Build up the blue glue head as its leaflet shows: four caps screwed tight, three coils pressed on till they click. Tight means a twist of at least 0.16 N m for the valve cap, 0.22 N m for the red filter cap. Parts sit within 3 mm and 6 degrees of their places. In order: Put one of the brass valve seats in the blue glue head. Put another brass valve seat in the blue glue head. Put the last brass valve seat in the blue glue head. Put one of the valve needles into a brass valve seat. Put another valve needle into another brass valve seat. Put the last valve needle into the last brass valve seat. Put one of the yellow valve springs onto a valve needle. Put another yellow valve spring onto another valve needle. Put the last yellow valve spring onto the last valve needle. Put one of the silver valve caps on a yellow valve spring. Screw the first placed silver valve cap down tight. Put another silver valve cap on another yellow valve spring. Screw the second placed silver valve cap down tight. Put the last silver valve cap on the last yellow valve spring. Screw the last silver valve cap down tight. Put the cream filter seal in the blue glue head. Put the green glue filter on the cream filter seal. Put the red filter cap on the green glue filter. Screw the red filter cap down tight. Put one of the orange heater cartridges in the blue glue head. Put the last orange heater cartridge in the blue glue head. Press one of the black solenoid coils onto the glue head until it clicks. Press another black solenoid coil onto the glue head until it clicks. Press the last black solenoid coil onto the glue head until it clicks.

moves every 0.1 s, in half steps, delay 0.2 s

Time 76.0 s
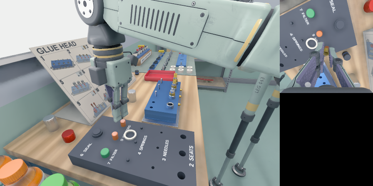C529 R488554324499600500425500566010e563515276

R585482563
R585482561
R587482561e512480498
R585484561e510476503
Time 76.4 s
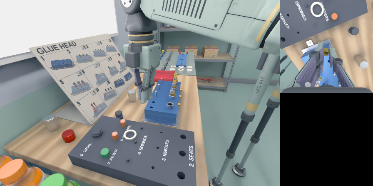C529 R507550338499600500425500566010e567512274

R577490558e505480507
R563496548
R544506534
R528512522
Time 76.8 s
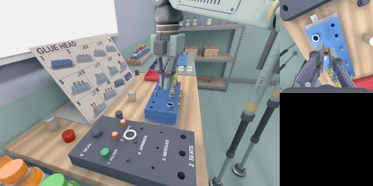C529 R524547350499600500425500566010e568507275

R513510510
R502506502
hold
hold
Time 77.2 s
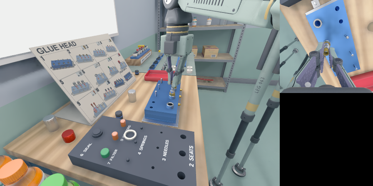C529 R530549354500600500425500566010e568508275

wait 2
R498504502
R496510501
R498512500
R500510500
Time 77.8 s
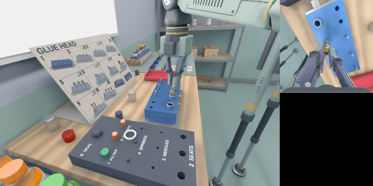C529 R529550355500600500425500566010e568508275

R500510500
R500510500
R498510500
R498508498
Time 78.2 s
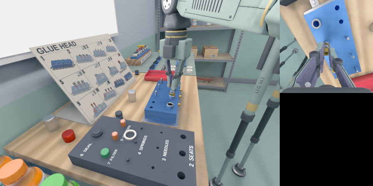C529 R529552355500600500425500566010e567510275

R500504500
hold
hold
R500502500500500500514
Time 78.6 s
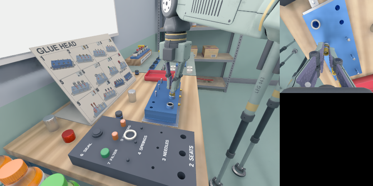C529 R529554354500600500425500566010e567510274

R500502500500500500513
hold
hold
hold
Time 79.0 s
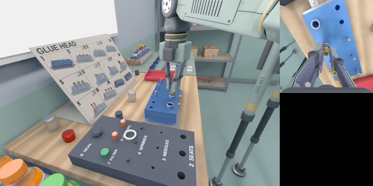C529 R529554354500600500425500566022e567510274

hold
R500490500
R500472498
R511460489
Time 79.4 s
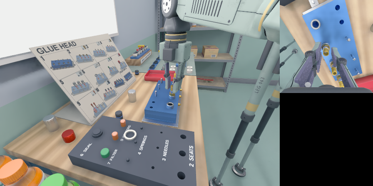C529 R529553354500600500425500566024e567510275

R531460476
R545466465
R545476463e544492469
R538484466
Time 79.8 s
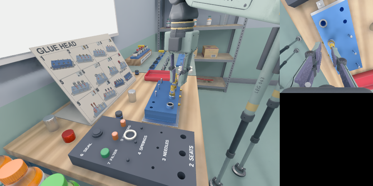C529 R535545350500600500425499566024e573507271

R529488475
R518494484
R509498491
hold
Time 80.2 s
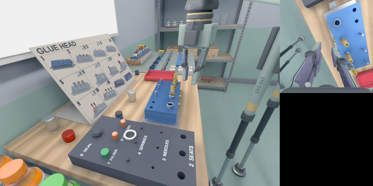C529 R541542344500600500425499566024e580507266

hold
R500500500
hold
hold
B501501498
